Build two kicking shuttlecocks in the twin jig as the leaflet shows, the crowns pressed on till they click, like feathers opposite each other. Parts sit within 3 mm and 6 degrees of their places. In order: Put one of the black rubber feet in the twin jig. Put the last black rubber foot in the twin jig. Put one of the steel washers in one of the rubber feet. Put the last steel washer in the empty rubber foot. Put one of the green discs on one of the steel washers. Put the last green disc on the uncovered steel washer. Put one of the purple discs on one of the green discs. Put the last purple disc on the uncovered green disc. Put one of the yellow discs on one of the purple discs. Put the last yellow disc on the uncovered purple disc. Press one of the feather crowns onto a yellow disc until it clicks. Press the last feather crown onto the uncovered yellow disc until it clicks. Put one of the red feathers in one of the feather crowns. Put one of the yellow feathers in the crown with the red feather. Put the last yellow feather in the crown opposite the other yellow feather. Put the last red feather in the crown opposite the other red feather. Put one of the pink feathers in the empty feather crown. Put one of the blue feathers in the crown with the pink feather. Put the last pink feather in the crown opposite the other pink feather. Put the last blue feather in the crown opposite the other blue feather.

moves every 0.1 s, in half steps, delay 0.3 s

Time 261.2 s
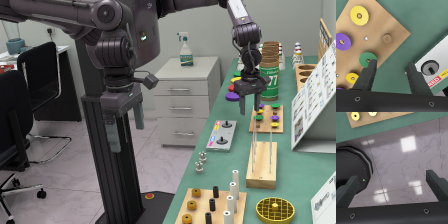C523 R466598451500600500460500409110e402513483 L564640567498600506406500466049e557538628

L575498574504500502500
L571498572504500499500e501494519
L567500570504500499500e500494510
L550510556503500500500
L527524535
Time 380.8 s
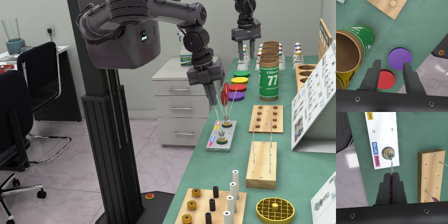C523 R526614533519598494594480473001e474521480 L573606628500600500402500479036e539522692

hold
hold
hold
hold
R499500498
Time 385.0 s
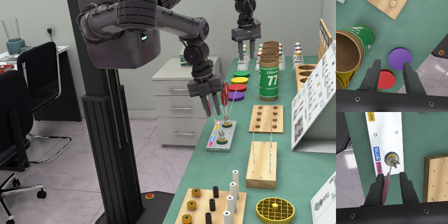C523 R527624534519598494594480473024e478527480 L573606628500600500402500479036e539522692

R495410493e468436503
R529438475502500506500e485452510
R567478457504500512500e516486516
R585502447502500513500e537502520
R588510447501500512500e546506526
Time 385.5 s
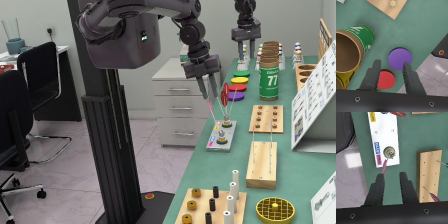C523 R526606533519598494594480473024e472517480 L573605628500600500402500479036e539522692

R587510450501500512500e554510535
R587510453503500510500e563514543
R590512450503500510500e568516554
R587516450501500509500e573516568
R565522461499500506500e559520559
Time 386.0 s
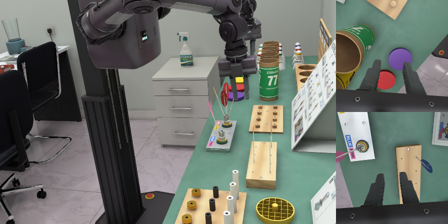C523 R550607519506600497596493472024e481516486 L573606628500600500402500479036e539522692

R537528476500500503500e540526538
R513522488
R499512496
hold
hold
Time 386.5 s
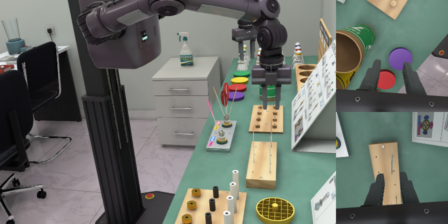C523 R568614509499600498596501472024e497521500 L574606628500600500402500479036e539522692

hold
hold
R497500500
R496512501
R496536501
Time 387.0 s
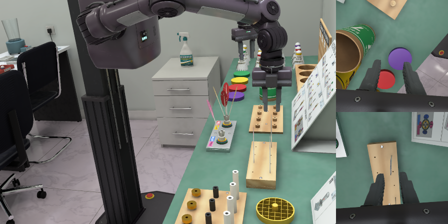C523 R568615509499600498596500472024e497522500 L573606628500600500402500479036e539522692

R494552499
R498560497
R499552498
R496536501
R494520502
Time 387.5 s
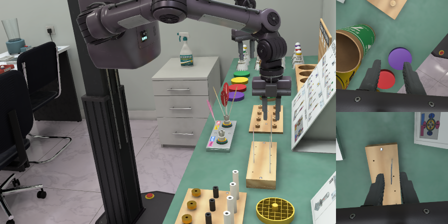C523 R568623509499600498596500472024e498526500 L573606628500600500402500479036e539522692

R494512502
R496506501
hold
hold
R497498500500500500476
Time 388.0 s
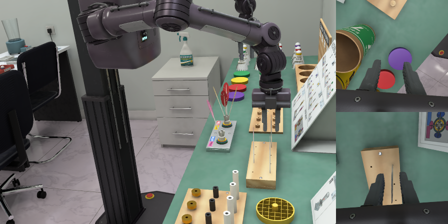C523 R568632509499600498596500472024e500531500 L573606628500600500402500479036e539522692

hold
hold
hold
hold
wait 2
R497492500
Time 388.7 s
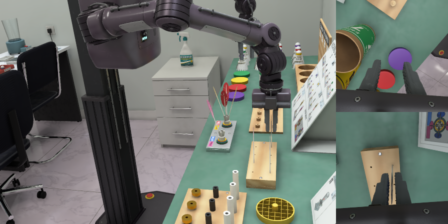C523 R568632509499600498596500472003e500532501 L573606628500600500402500479036e539522692

R497480500
R498460501
R498446501
R497450500
R496464498e501480509
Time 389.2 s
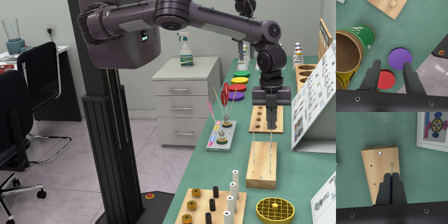C523 R568629509499600498596500472001e499530500 L573606628500600500402500479036e539522692

R496480498
hold
hold
hold
hold
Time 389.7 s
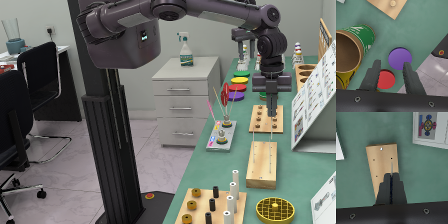C523 R568619509499600498596500472001e498524501 L573606628500600500402500479036e539522692

hold
R496498501
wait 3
R479496515500478503500
R460492531497458507500
R454490538497448507500
R450490540497442507500
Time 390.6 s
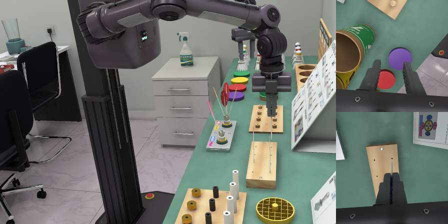C523 R568619509499600498596500472001e498524500 L573606628500600500402500479036e539522692

R450490540496440508500
R452490539496440508500e498468518
R454490538497440510500
R452492537497440510500
R452494539496440508500
